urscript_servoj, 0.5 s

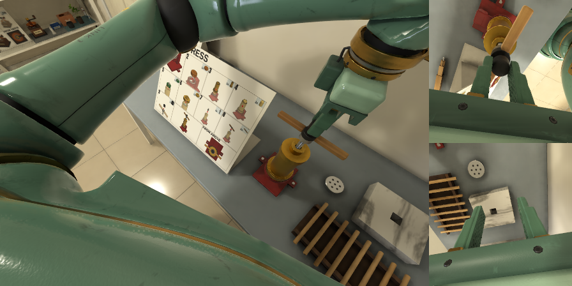R joints 120 51 -105 94 -113 112 -64, 505 -301 292, 0 0 -100, 93 -36 0, 46. L joints 98 -1 -73 94 143 -136 -131, 383 -68 298, 0 0 -100, -99 12 0, 23. Torso joints 328. Base. Camera 131 28 548, 46 21 -86, 42 -91 0
servoj([2.0956, 0.8982, -1.8367, 1.6439, -1.9652, 1.9543, -1.1194]) # right
rq_move(148) # right
servoj([1.7147, -0.0148, -1.2736, 1.6344, 2.5029, -2.3769, -2.2813]) # left
rq_move(202) # left
set_torso([0.328])
set_base([0.000, 0.000, 0.0000])

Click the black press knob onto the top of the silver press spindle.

servoj([1.6850, -0.0103, -1.2785, 1.6475, 2.4722, -2.3716, -2.2850]) # left
rq_move(255) # left
set_base([0.000, 0.000, 0.0002])
